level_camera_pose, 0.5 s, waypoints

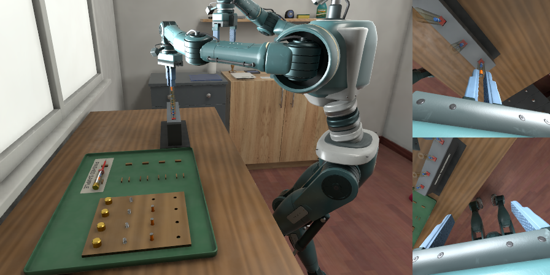R 71 111 1210, 0 100 0, 55 0 84, 110. L -146 257 1230, 0 100 0, -67 0 74, 11. Base. Camera 442, 0 38 93, 100 0 0
R518528552500600500555500584110 L464564557500600500433500574011 B500500500

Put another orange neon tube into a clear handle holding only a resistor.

L464561556500600500433500574014
